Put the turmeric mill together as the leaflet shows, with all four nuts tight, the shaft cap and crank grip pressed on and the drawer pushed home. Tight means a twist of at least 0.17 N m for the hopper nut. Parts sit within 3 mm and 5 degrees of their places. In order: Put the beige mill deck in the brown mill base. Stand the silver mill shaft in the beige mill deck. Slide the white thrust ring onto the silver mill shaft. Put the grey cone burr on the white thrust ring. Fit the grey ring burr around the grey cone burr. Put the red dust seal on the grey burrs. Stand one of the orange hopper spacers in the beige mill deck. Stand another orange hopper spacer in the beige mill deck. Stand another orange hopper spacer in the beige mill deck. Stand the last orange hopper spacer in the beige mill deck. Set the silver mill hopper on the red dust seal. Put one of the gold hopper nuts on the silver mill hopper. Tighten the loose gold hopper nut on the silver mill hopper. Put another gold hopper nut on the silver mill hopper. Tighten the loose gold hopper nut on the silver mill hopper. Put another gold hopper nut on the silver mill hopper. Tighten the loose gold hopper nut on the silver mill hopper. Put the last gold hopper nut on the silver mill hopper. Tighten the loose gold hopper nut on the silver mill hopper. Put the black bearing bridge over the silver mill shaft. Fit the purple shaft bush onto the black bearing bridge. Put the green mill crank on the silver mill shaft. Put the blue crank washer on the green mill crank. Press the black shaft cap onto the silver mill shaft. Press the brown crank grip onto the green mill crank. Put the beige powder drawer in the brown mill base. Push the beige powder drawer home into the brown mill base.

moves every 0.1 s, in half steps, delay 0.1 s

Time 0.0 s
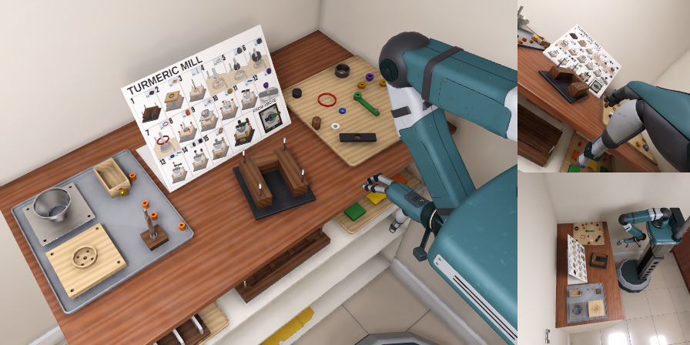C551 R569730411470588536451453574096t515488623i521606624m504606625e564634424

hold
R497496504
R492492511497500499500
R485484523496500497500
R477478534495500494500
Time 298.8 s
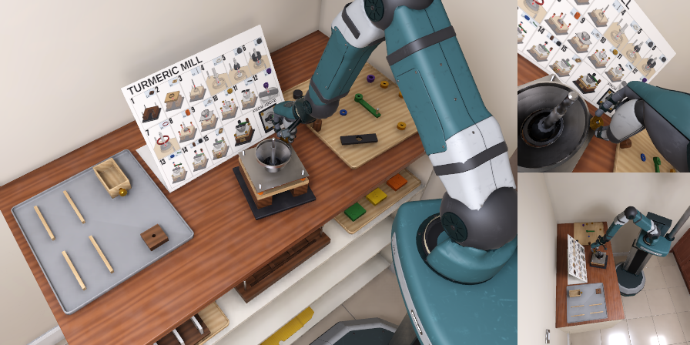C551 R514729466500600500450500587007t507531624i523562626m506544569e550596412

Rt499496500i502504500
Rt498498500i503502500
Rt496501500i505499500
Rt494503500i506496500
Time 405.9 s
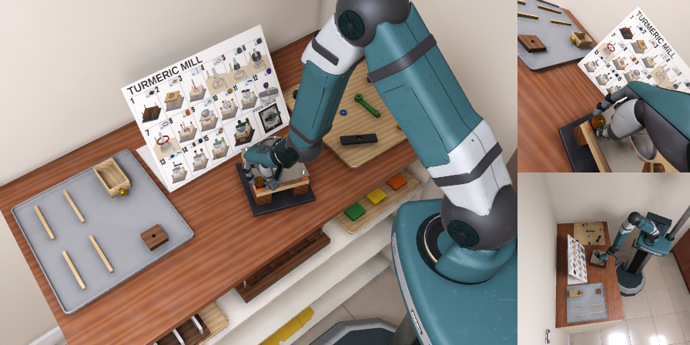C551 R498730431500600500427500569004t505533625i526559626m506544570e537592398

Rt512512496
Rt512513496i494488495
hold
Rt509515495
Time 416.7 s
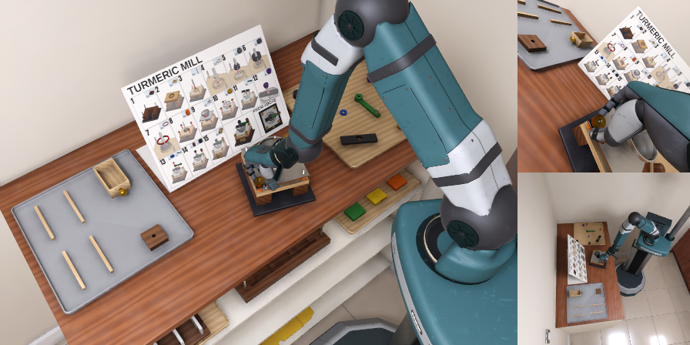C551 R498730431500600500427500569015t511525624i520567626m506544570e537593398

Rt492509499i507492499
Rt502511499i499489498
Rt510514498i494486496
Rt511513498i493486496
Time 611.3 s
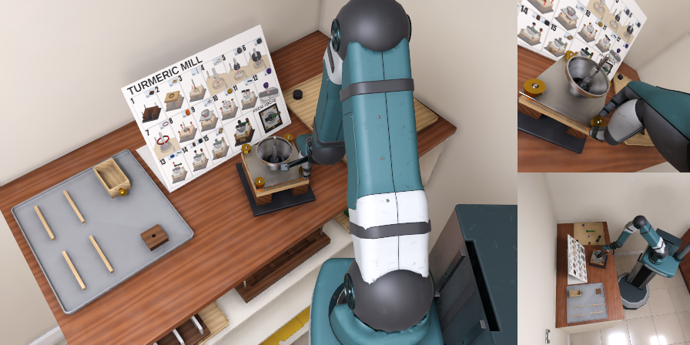C551 R525730440500600500488500599015t517526624i515567626m507544573e536593387

Rt486502500i512498500
Rt484507500i515494500
Rt488509500i510492500
Rt498511500i502490499
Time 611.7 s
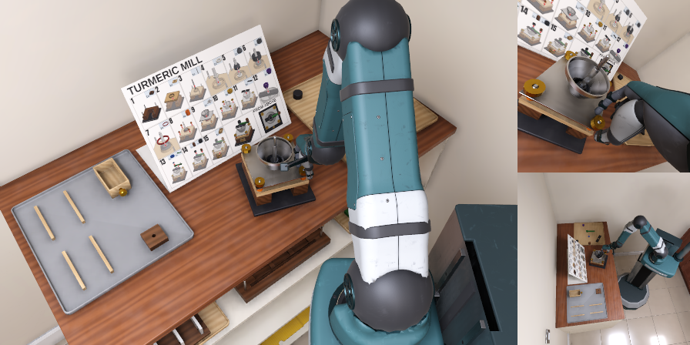C551 R525730440500600500488500599009t501529625i530563626m507544573e536593387

Rt507514499i495487497
Rt512515498i492485495
Rt513509499i494489496
Rt513509498
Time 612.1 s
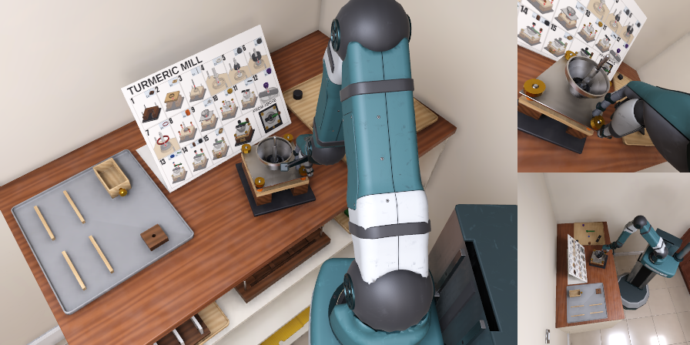C551 R525730440500600500488500599001t503535625i527558625m507544573e536593387

Rt513509498i494490496
Rt513510497
Rt513512496i493489495
Rt514513496i494488495
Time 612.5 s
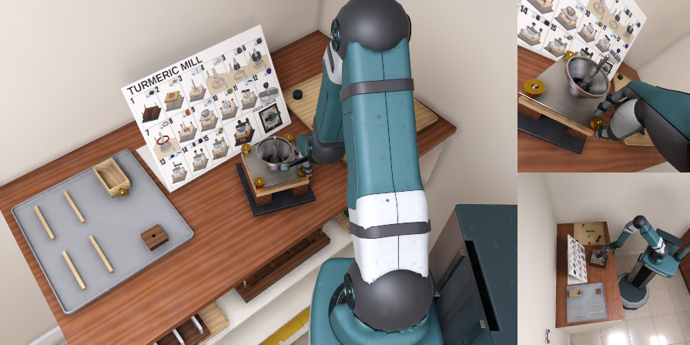C551 R525730440500600500488500599006t506531625i524560626m507544573e536593387

Rt514515495i495487495
Ri496486495
Rt511517495
Rt505499500i498502500
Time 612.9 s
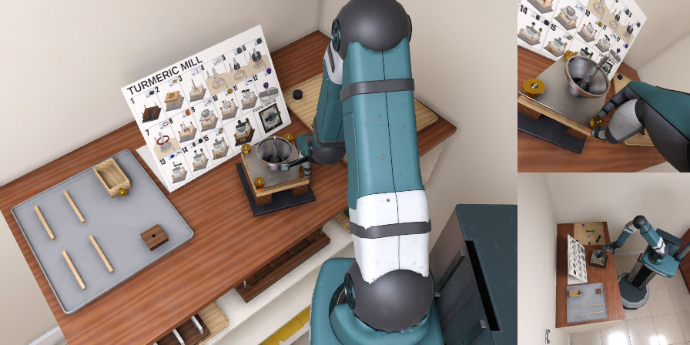C551 R526730440500600500488500599009t514529625i515562626m507544573e536593387

Rt503496500i499505500
Rt501496500i499506500
Rt497497500i504504500
Rt489500500i510500500
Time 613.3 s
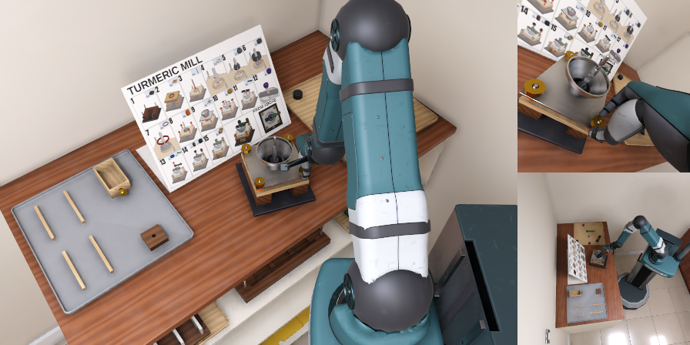C551 R525730440500600500488500599016t516525625i515568626m507544573e536593387

Rt484505500i515495500
Rt485508499i513493499
Rt494510499i506491499
Rt504513499i497488498
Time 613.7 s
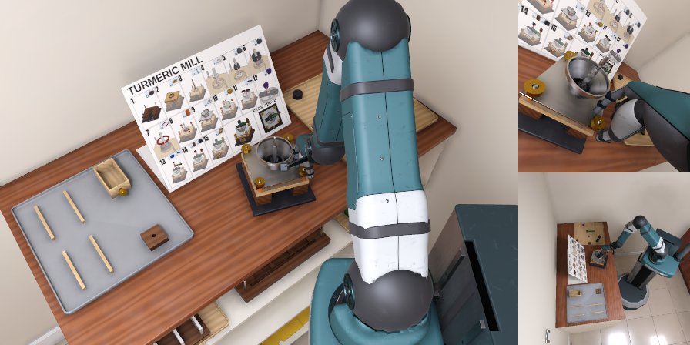C551 R525730440500600500488500599006t499531625i531561625m507544573e536593387

Rt511515498i492485496
Rt514510499
Ri495490496
Ri495490496
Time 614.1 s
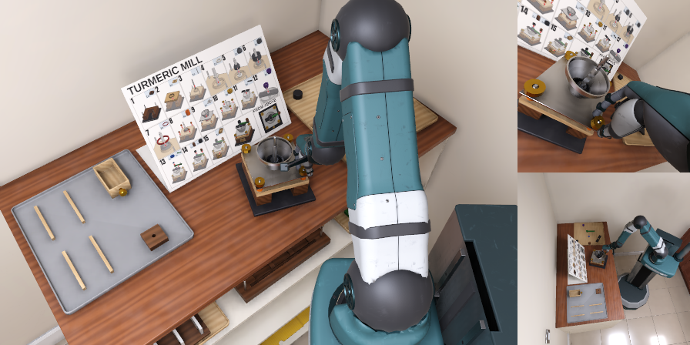C551 R525730440500600500488500599001t503534625i527557625m507544573e536593387

R500502500t513510497i494490495
Rt513511496i493489495
Rt514512496
Rt513514495i494488495
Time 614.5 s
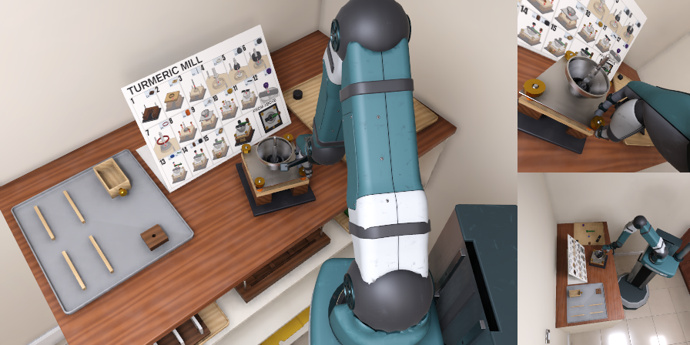C551 R525730440500600500488500599006t508531625i522560626m507544573e536593387

Rt513515495
hold
Rt505500500i497502500
Rt502497500i498504501
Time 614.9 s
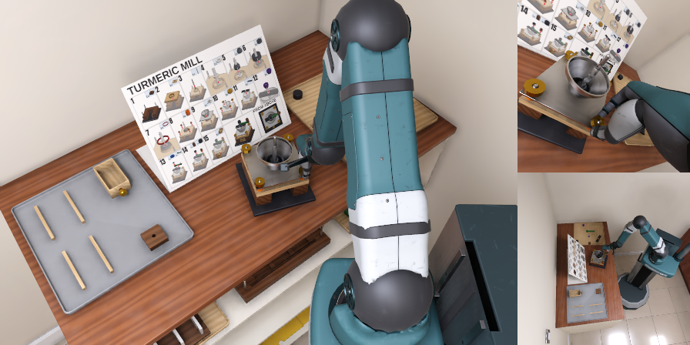C551 R525730440500600500488500599010t516529625i516563625m507544573e536593387

Rt502495500i499506501
Rt498496500i501504500
Rt492499500i508502500
Rt485503500i513497500
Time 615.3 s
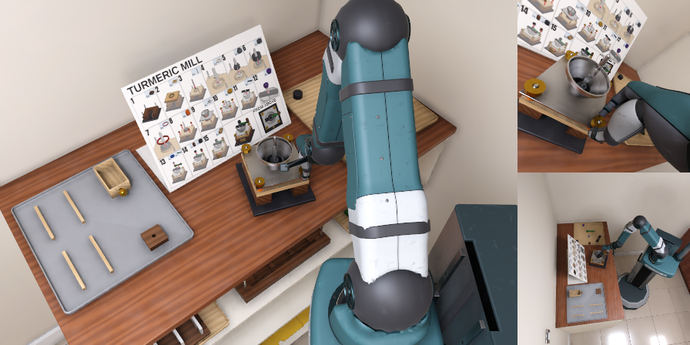C551 R525731440500600500488500599017t514524625i517568626m507544573e536593387

Rt484507500i515493500
Rt490509499i509492499
Rt501512499i501490498
Rt509515498i494486496
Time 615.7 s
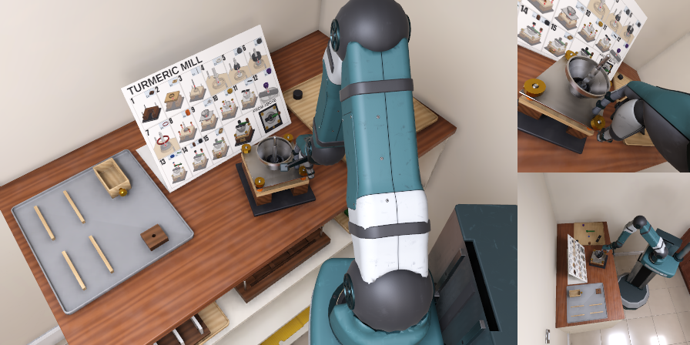C551 R525731440500600500488500599004t500533625i531560625m507544573e536593387

Rt512515498i492485495
Rt513509499i494489496
Ri494490496
Rt513509498i494490496
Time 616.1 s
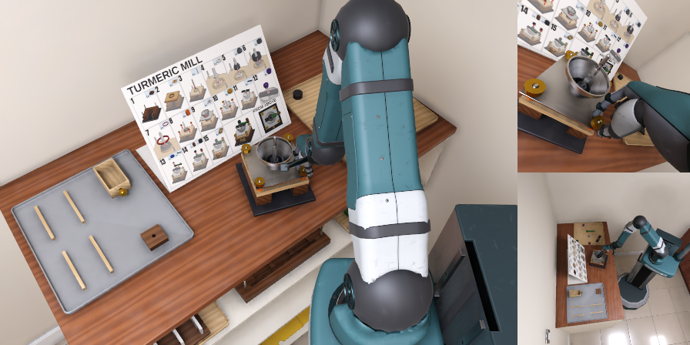C551 R525730440500600500488500599001t504534625i528557625m507544573e536593387

Rt513510497i493490495
Rt513511496i493489495
Rt513513495i494488495
Rt512514495i495487495
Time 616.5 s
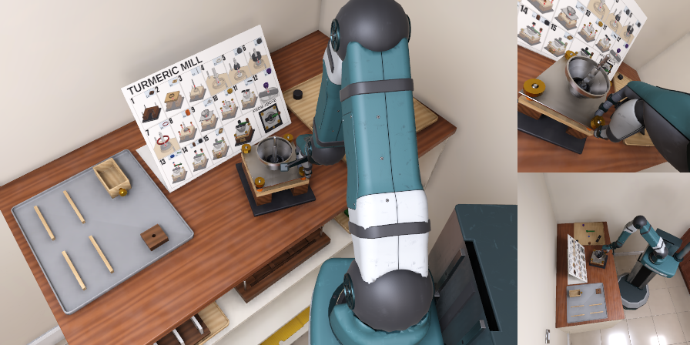C551 R525731440500600500488500599007t510530625i521561626m507544573e536593387

hold
Rt508516495
Rt502498500i498503501
Rt502495500i499506501
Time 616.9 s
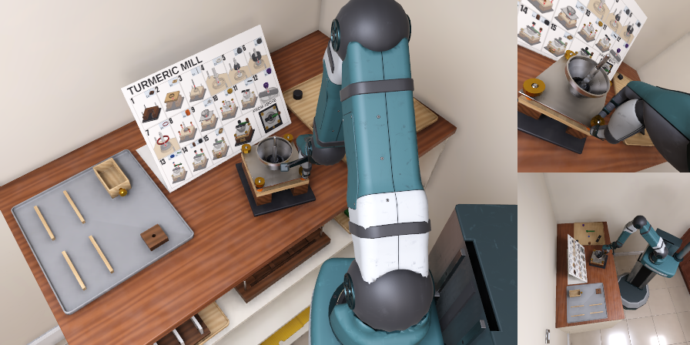C551 R526731440500600500488500599009t516529625i515562626m507544573e536593387

Rt500495500i499506500
Rt495497500i505504500
Rt487501500i511499500
Rt484506500i515495500
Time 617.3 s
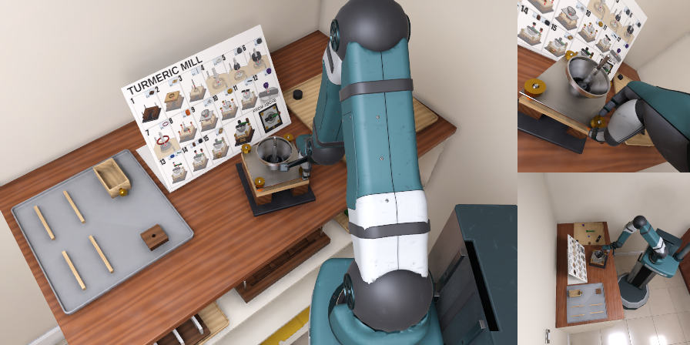C551 R525731440500600500488500599016t512525625i520568626m507544573e536593387

Rt487508500i512492500
Rt496510500i504491499
Rt506513499i496487497
Rt512515498i492485495
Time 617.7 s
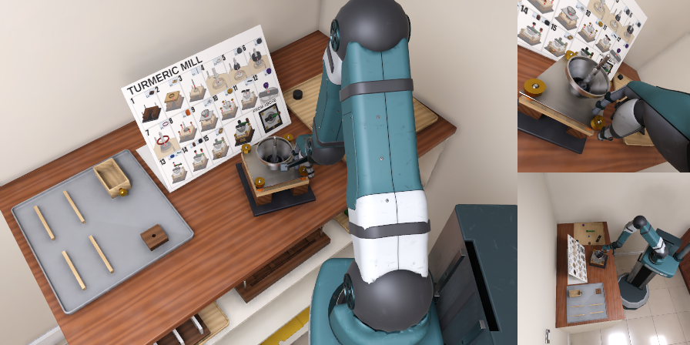C551 R525731440500600500488500599002t501534625i529558625m507544573e536593387

Rt514510499i494489496
hold
Rt513509498i495490496
Rt513510497i494489495
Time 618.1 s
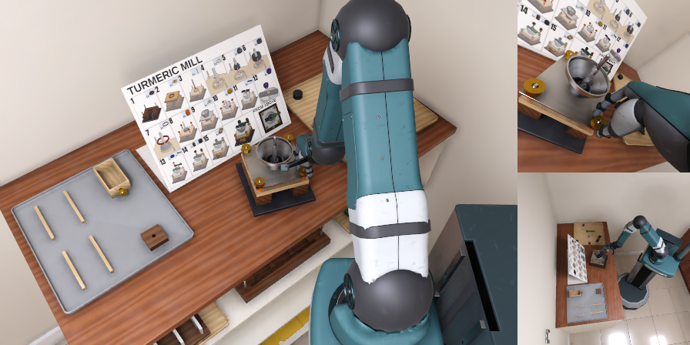C551 R526731440500600500488500599002t504533625i527558626m507544573e536593387

Rt513511496i493489495
Rt513513496i493489495
Rt513514495i494488495
Rt512516495i495487495
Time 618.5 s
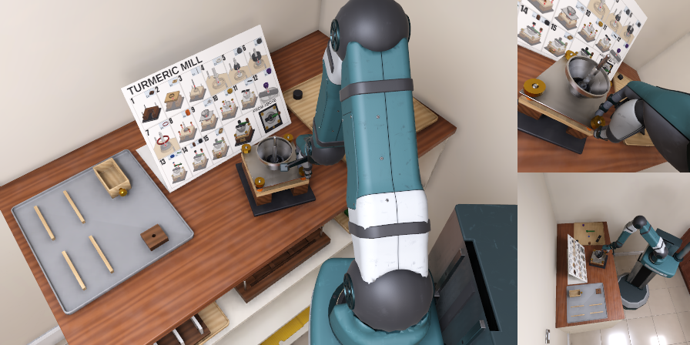C551 R525731440500600500488500599008t510530625i520561626m507544573e536593387

hold
Rt504499499i497502500
Rt503497499i499505500
Rt501496499i499506500
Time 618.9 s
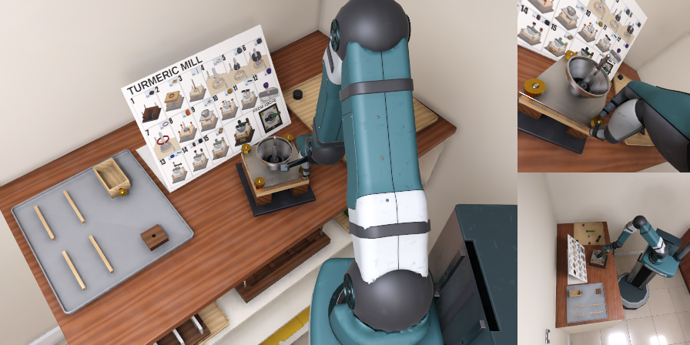C551 R525731440500600500488500599012t516527625i515564626m507544573e536593387

Rt497497500i502504500
Rt490499500i509501500
Rt484504500i514496500
Rt484507500i514493500
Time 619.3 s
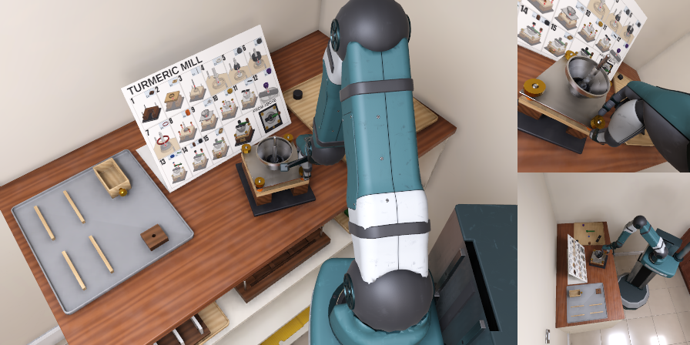C551 R525731440500600500488500599015t508525625i523567626m507544573e536593387

Rt492509500i508492500
Rt502512499i499489498
Rt511515499i493485496
Rt512515498i492485495
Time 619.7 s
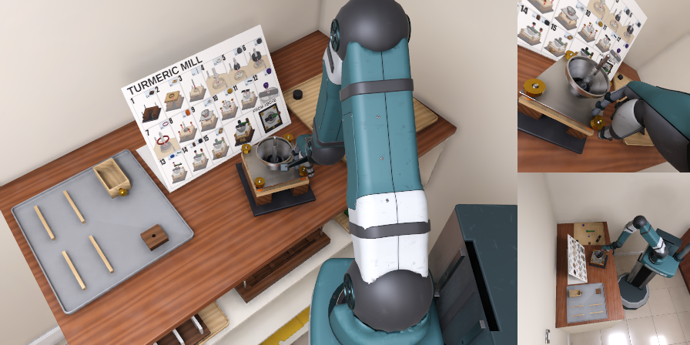C551 R525731440500600500488500599000t502535624i529557625m507544573e536593387

Rt513509499i494490496
Ri494490496
Rt514509498
Rt514511497i494489495
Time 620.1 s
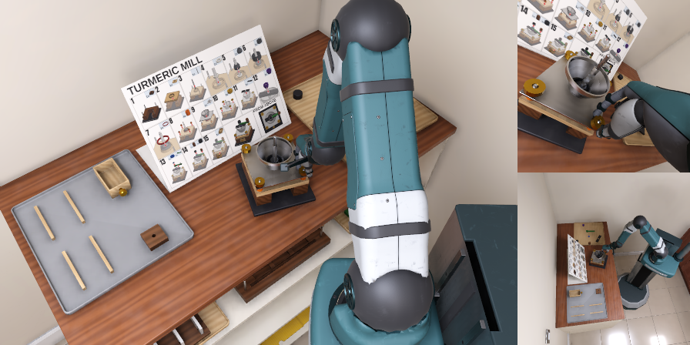C551 R525730440500600500488500599003t505533625i526559626m507544573e536593387

Rt514512496i494489495
Rt513513495i494488495
Rt512515495i495487495
Rt511516495
